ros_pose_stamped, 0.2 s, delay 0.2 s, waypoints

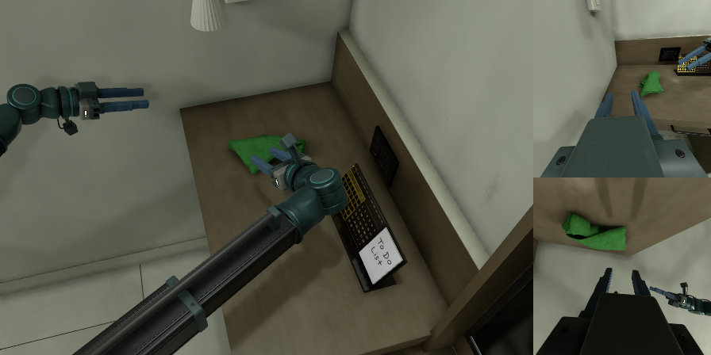R 873 -208 921, 41 77 -48, -88 47 0, 36. L 848 109 966, 78 -55 -30, -58 -82 1, 34. Camera 309 -543 1706, 52 31 -80, 50 -86 0
right_pose: {position: {x: 0.8732, y: -0.2077, z: 0.9213}, orientation: {x: -0.445, y: 0.737, z: 0.263, w: 0.435}}
right_gripper: {position: 0.0360}
left_pose: {position: {x: 0.8476, y: 0.1085, z: 0.9664}, orientation: {x: 0.768, y: -0.240, z: 0.564, w: 0.184}}
left_gripper: {position: 0.0336}

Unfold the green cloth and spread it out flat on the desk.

right_pose: {position: {x: 0.8888, y: -0.1814, z: 0.8836}, orientation: {x: -0.484, y: 0.765, z: 0.227, w: 0.360}}
left_pose: {position: {x: 0.8477, y: 0.1086, z: 0.9653}, orientation: {x: 0.768, y: -0.239, z: 0.565, w: 0.184}}
